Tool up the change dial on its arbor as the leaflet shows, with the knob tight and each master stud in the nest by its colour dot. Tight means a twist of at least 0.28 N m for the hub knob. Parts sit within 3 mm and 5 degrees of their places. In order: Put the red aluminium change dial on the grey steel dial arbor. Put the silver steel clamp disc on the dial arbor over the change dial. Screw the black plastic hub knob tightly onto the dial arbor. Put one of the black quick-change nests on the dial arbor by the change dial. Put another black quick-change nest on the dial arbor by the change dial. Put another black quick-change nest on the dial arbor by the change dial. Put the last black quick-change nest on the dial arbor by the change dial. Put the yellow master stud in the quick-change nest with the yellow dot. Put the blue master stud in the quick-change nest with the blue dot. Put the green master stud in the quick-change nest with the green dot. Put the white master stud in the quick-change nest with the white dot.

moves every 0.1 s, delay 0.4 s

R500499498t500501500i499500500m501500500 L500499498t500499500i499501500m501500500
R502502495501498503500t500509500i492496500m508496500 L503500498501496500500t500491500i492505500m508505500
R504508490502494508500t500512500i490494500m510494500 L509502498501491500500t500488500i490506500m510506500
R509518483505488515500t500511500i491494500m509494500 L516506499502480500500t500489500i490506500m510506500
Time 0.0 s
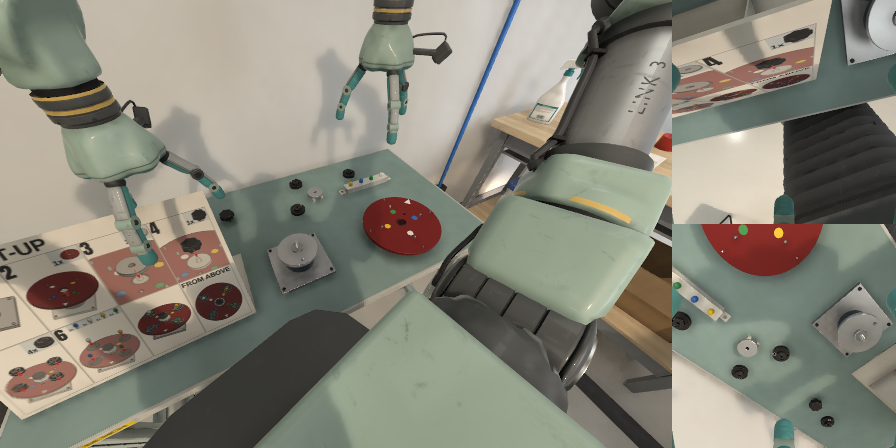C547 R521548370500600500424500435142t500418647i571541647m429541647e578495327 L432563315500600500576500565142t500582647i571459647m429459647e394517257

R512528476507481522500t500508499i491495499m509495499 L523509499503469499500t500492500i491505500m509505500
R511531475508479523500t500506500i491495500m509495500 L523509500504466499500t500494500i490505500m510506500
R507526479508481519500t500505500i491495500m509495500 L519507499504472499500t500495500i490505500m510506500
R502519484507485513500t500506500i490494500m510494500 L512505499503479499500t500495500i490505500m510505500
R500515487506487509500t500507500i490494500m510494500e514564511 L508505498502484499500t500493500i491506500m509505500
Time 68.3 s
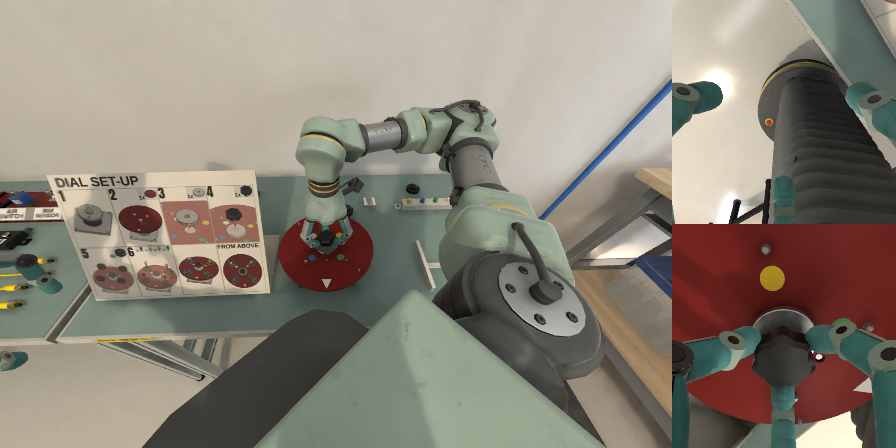C547 R494606338500600500501500400038t500473646i523513646m476513646e561549357 L395573276500600500517500599094t500555647i548473647m452473646e369524211

R500498498500577500500
R500498498500573500500i483493492m517490492
R500498499500553500500
R500498499500529500500
hold
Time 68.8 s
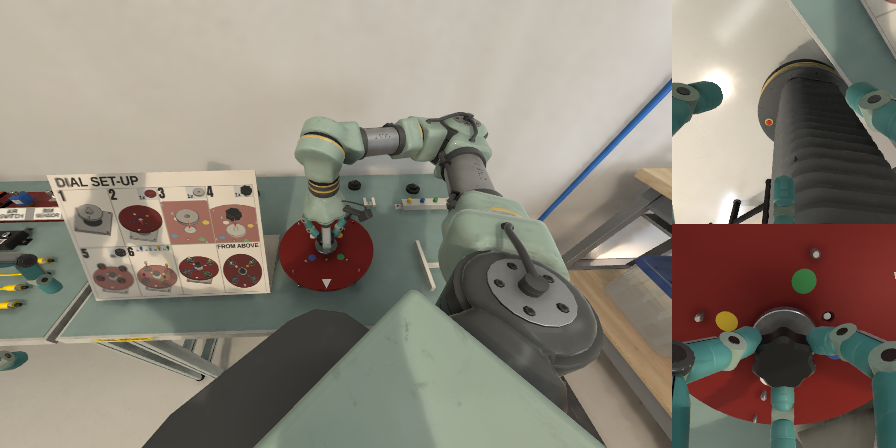C547 R494605338500600500411500454038t500474646i522513646m475513646e560555358 L395573276500600500517500599094t500555647i548473647m452473646e369524211

hold
hold
hold
hold
hold
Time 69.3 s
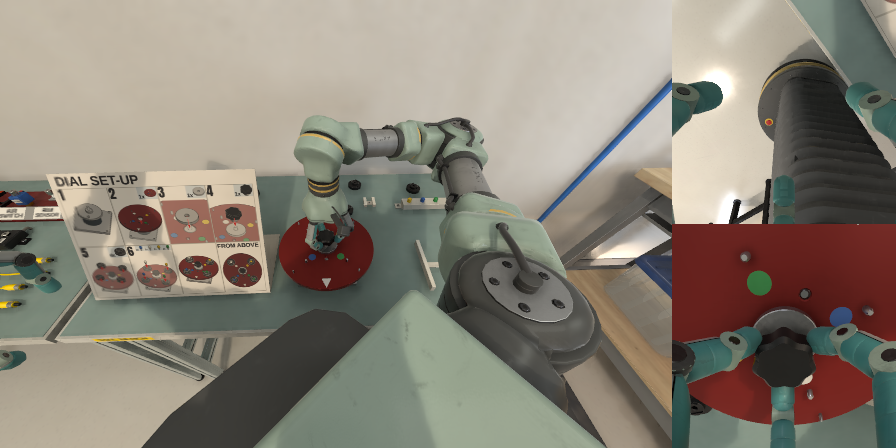C547 R494605338500600500400500510038t500474646i522514646m475513646e560558358 L395573276500600500517500599094t500555647i548473647m452473646e369524211

R500497499
Ri483492492m518490491
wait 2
R500497499500485500500t500506498i491496497m509495497
R500497499500469500500t500501500i499500500m500500501
R500497499500450500500t500499500i501501500m499501500
R500498499500438500500t500498500i502501500m498502500
R500498499500431500500t500497499i503502499m498502499
R500499499500428500500i503501500m498502500
R500499499500427500500t500498500m499501500
R501499499500427500500t500499500
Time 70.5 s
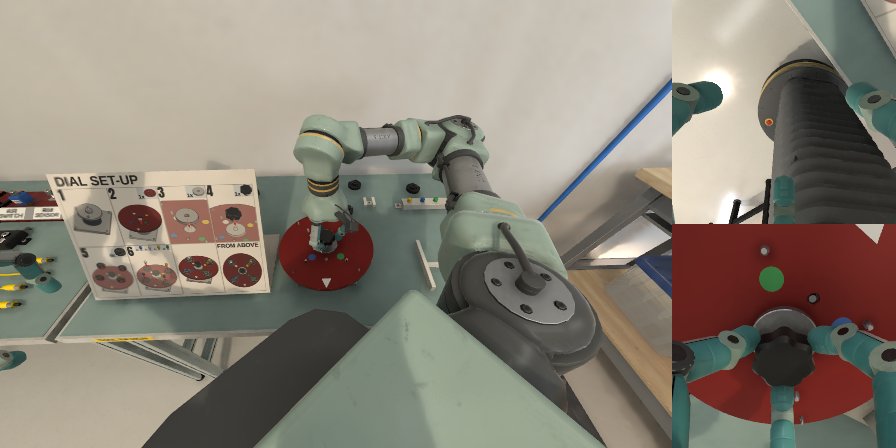C547 R494605338500600500402500482041t500472646i523514646m473513647e560556358 L395573276500600500517500599094t500555647i548473647m452473646e369524211

R501498499500427500500t500498500i502501500e499485499
R501498499500427500500t500498500
R501498499500427500500i502501500m499501500
R500499499500427500500
R500499499500427500500t500499501
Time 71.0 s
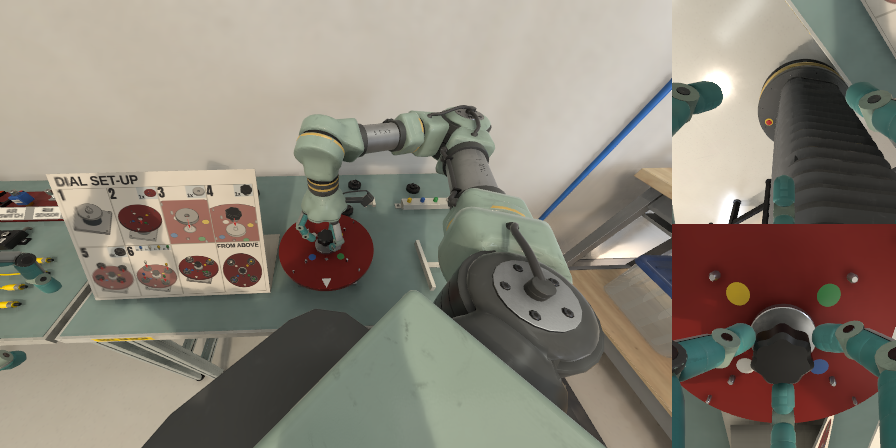C547 R493605338500600500463500407047t500469646i526516646m472516646e561551358 L395573276500600500517500599094t500555647i548473647m452473646e369524211

R500499499500427500500
R501499499500427500500
R501498499500427500500
R501498499500427500500e497487499
R500498499500427500500
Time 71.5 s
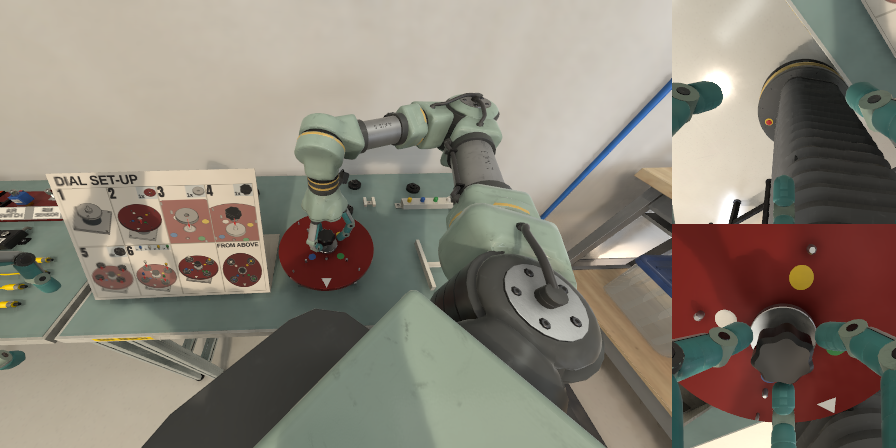C547 R493604338500600500562500421050t500467646i528517646m471516646e561546357 L395573276500600500517500599094t500555647i548473647m452473646e369524211

R500499499500427500500
R500499499500427500500
R500499499500427500500
R500499499500427500500
R500499499500427500500
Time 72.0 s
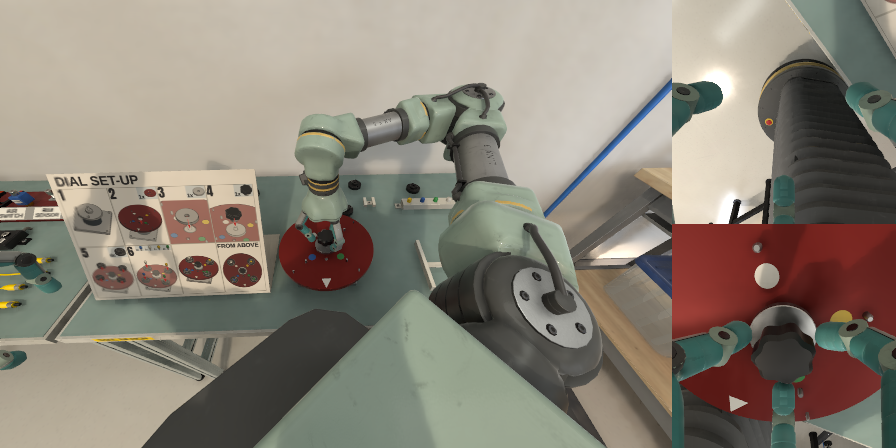C547 R494605338500600500599500514051t500466647i528517646m471516646e561542357 L395573276500600500517500599094t500555647i548473647m452473646e369524211

R501499498500431500500
R501498499500450500500e499491499
hold
hold
R500499499
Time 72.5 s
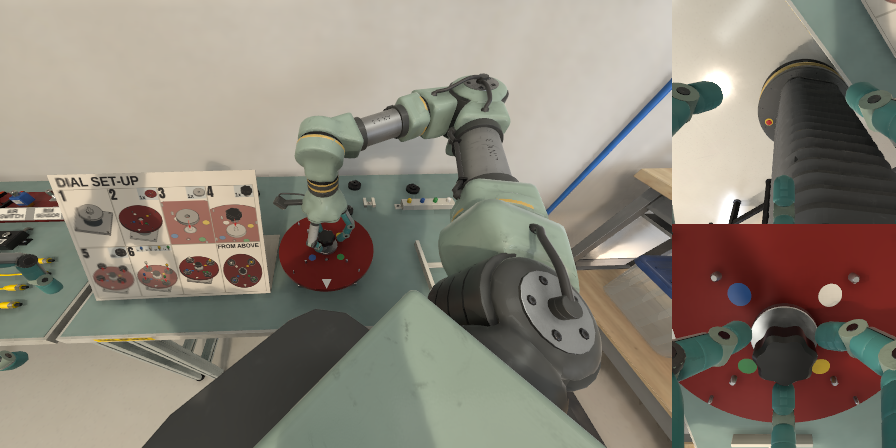C547 R493605338500600500537500593051t500466647i528517646m471516646e561538357 L395574276500600500517500599094t500555647i548473647m452473646e369524211

hold
R500499499500500500500
R500499499500509500500t500509500i494496501m507497501
R501499499500524500500t500512500i491494501m510495501
R501499499500543500500t500512500i490494500m510494500
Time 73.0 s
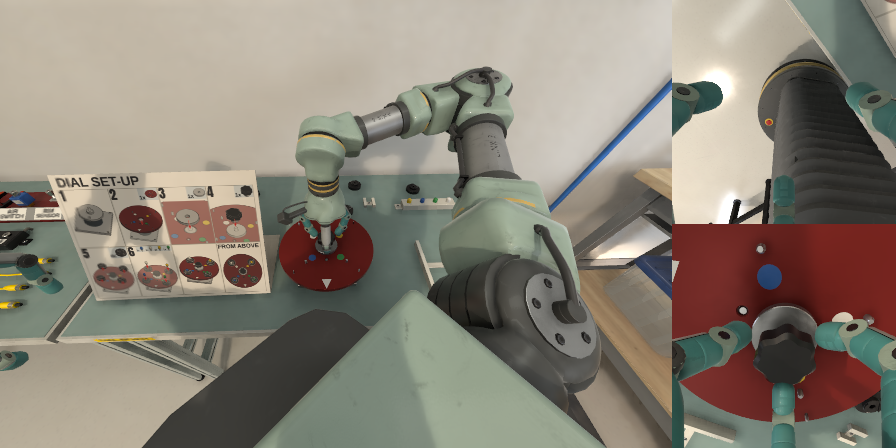C547 R494605338500600500495500600051t500466647i528517646m471516646e561536356 L395574276500600500517500599094t500555647i548473647m452473646e369524212

R501499499500560500500t500504499i495497498m505497498
R501499499500570500500t500510495i485493493m512492493
R501500499500576500500t500517491i477488487m520487488
R501499499500577500500t500518491i476488487m521486488
R501498498500578500500e498508501
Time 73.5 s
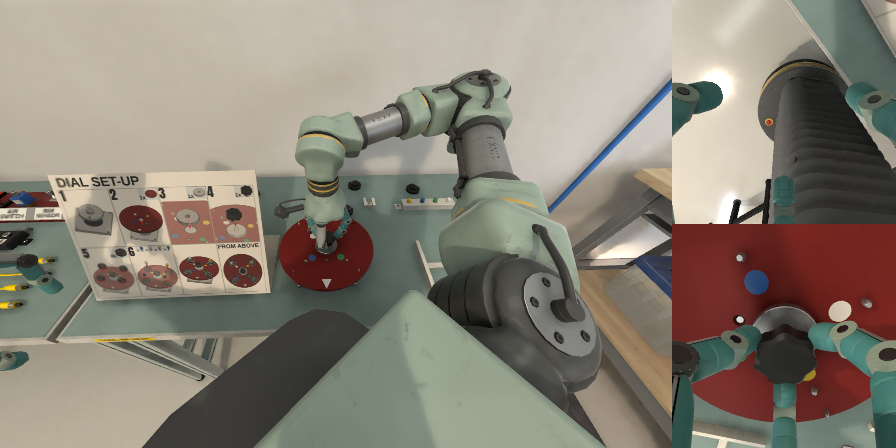C547 R494605338500600500524500597039t500474648i525514648m476515648e561537356 L395574276500600500517500599094t500555647i548473647m452473646e369524212

R501498498501578500500i477490488
R501498498501578500500m520487489
R501498498500578500500
R501498498500578500500
R501498498500572500500
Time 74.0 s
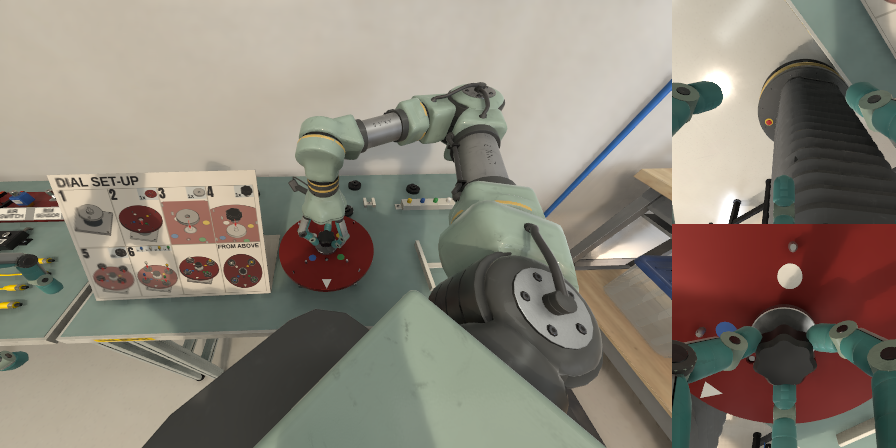C547 R494606338500600500597500525037t500474646i524512646m477514646e561542357 L395574276500600500517500599094t500555647i548473647m452473646e369524211

R501498498500561500500
R501498498500551500500
R501498498500545500500
R501498498500543500500
R501498498500543500500e496503500
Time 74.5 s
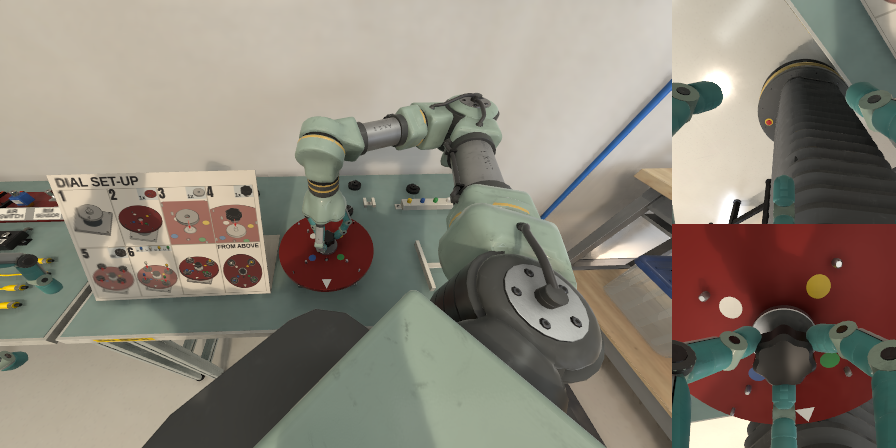C547 R494606338500600500567500426037t500474646i524512646m477513646e561546357 L395574276500600500517500599094t500555647i548473647m452473646e369524211

R500498498500543500500
R500497498500542500500
R500497498500542500500
R500498498500542500500
R500498498500543500500
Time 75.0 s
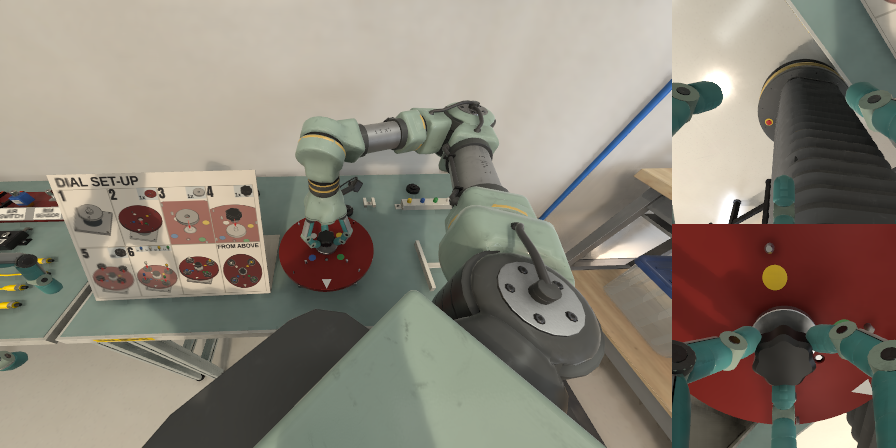C547 R494606338500600500515500401037t500474646i523512646m477513646e561549357 L395573276500600500517500599094t500555647i548473647m452473646e369524211

R500498498500543500500t500516493i479492490m518488490
R500498498500543500500t500518492i476492489m519486489
R500498498500543500500
R500497498500538500500
R501498497500530500500m518485489
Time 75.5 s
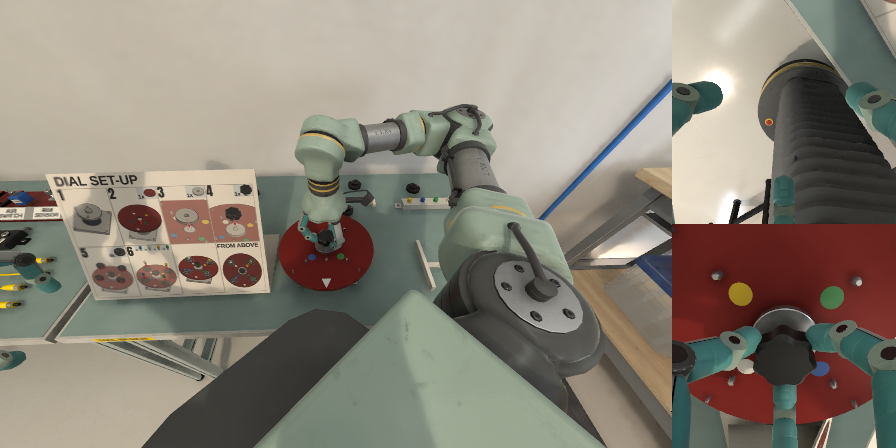C547 R494605338500600500450500413037t500474646i524512646m477514646e561551357 L395573276500600500517500599094t500555647i548473647m452473646e369524211

R500497497500522500500
R500498498500492500500i473496488m516481489
hold
hold
hold
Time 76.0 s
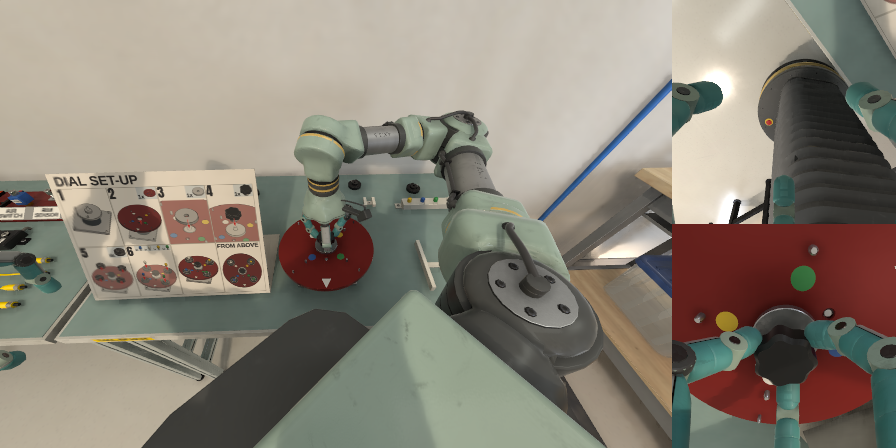C547 R494605338500600500413500450037t500474646i526509646m479516646e560554357 L395573276500600500517500599094t500555647i548473647m452473646e369524211

Ri476495489
R499498500500502500500
R499498500500506500500
R499498500500510500500
R499498499500512500500
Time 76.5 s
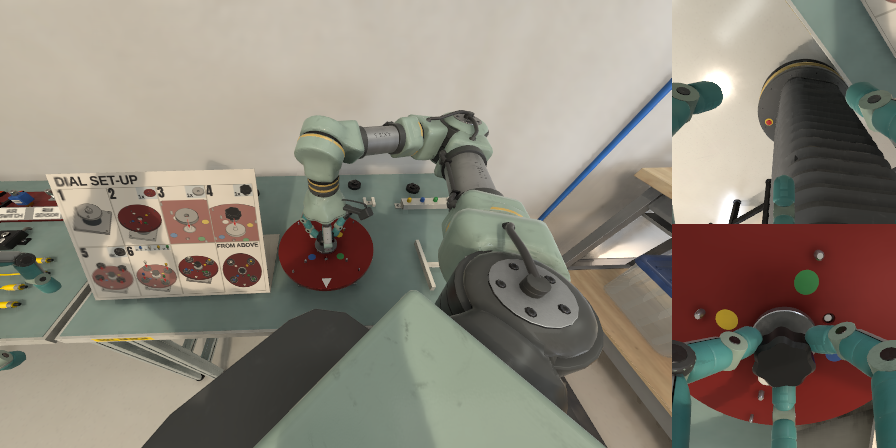C547 R494605338500600500419500441037t500474646i523512646m476514646e560554358 L395573276500600500517500599094t500555647i548473647m452473646e369524211

R499498499500511500500
Ri475497489m518480489
hold
Ri473498489m516479490
hold
